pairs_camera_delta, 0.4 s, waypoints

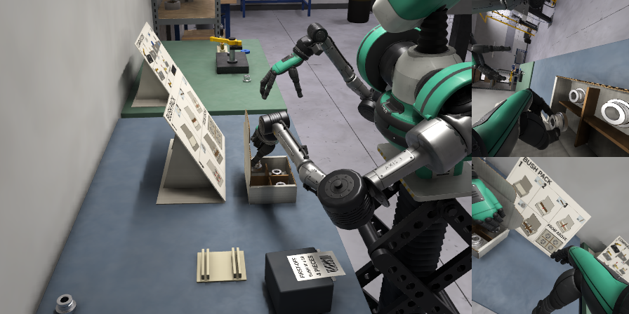R 152 -203 1524, 1 89 46, -100 4 -5, 96, tips 15 -12 123, 21 106 124, 4 106 125, -13 107 122, -28 104 102. L 61 7 1378, -46 66 58, -41 42 -81, 14, tips 15 -25 124, 15 -64 125, 7 -45 64, -10 -42 56, -22 -42 51. Base. Camera 717, -1 -89 -47

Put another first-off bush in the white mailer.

R: position x=+0 y=+0 z=+0 | L: position x=-1 y=+17 z=+7 rotation rx=+0.0 ry=-0.1 rz=+0.1 grip=-14 thumb thumb_x=+2 thumb_y=-18 thumb_z=-5 index index_x=+3 index_y=+16 index_z=-5 middle middle_x=+0 middle_y=+0 middle_z=+0 ring ring_x=+0 ring_y=+0 ring_z=+0 little little_x=+1 little_y=+1 little_z=+0 | base forward=+0 left=+0 turn_left=+0.0
